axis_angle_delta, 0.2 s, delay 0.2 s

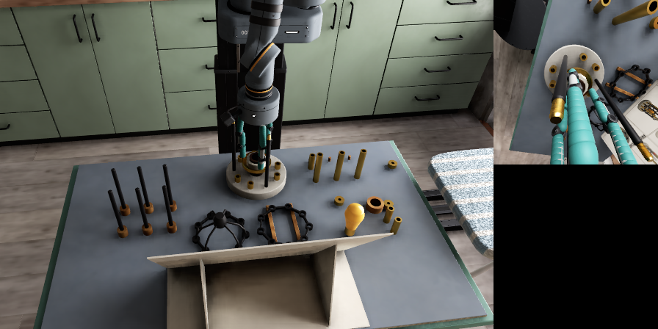R 438 -3 97, 0 0 -100, 28 96 0, 60. Base. Camera 1279 -61 863, -72 3 -69, 3 100 1

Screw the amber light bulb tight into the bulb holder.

position: 0.0 0.0 7.9; gripper: 5.9
base: 0.0 0.0 0.0
